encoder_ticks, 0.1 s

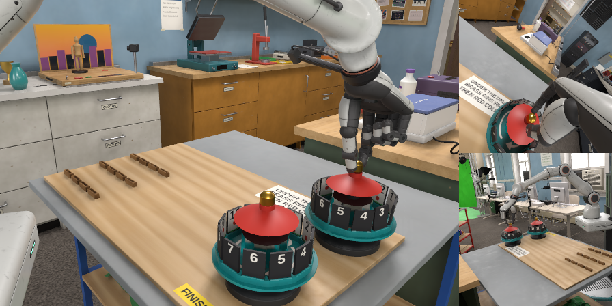R joints -1 37 73 8 45 -48, 808 79 197, -3 -3 -100, 91 42 -4, 15, tips 20 41 176, 24 91 179, 9 63 102, -14 59 91, -31 57 82. Torso joints 518. Base. Camera 335 -515 465, 29 89 -34, 95 -31 2
2035,2465,2883,2142,2561,1504,15,20,41,176,24,91,179,9,63,102,-14,59,91,-31,57,82,518,0,0,2048

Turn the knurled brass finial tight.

2035,2466,2883,2141,2561,1504,7,4,48,176,40,85,179,9,63,101,-14,59,90,-30,57,82,518,0,0,2048
